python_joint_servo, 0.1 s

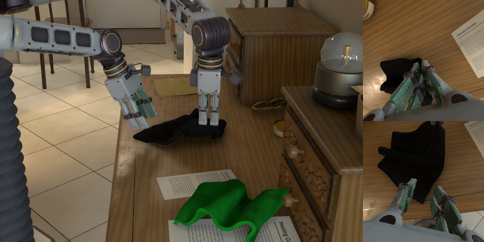R joints 94 -20 -107 70 -97 55 79, 471 356 71, 26 32 -91, 33 -92 -23, 44. L joints 108 52 -123 78 102 -78 -125, 639 434 95, -5 7 -100, 56 -82 -8, 5. Torso joints 258. Camera 1388 -531 627, -60 69 -41, 75 66 0
right.servo_j([1.649, -0.353, -1.871, 1.218, -1.701, 0.961, 1.370])
right.gripper.move(0.044)
left.servo_j([1.882, 0.915, -2.146, 1.354, 1.781, -1.366, -2.179])
left.gripper.move(0.005)
torso.move(0.258)

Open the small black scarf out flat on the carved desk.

right.servo_j([1.625, -0.398, -1.908, 1.205, -1.826, 1.010, 1.435])
left.servo_j([1.878, 0.913, -2.146, 1.352, 1.781, -1.362, -2.177])
left.gripper.move(0.003)
torso.move(0.261)
